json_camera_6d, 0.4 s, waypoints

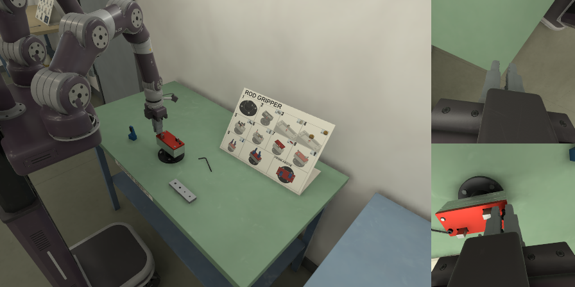R -251 -60 1170, -3 79 62, -69 -46 56, 9. L -560 -325 1232, -3 79 61, -45 53 -71, 13. Base. Camera 1602, 3 -79 -62
{"right": {"position": [-0.251, -0.060, 1.170], "rotation": [-0.724, 0.407, -0.557, -0.689, -0.465, 0.556], "gripper": 0.009}, "left": {"position": [-0.560, -0.325, 1.232], "rotation": [0.890, 0.296, -0.346, -0.454, 0.534, -0.713], "gripper": 0.013}, "base": [0.000, 0.000, 0.000]}

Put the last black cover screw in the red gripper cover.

{"right": {"position": [-0.251, -0.055, 1.173], "rotation": [-0.724, 0.408, -0.556, -0.689, -0.465, 0.556], "gripper": 0.000}, "left": {"position": [-0.560, -0.325, 1.232], "rotation": [0.890, 0.296, -0.346, -0.454, 0.534, -0.713], "gripper": 0.013}, "base": [0.000, 0.000, 0.000]}
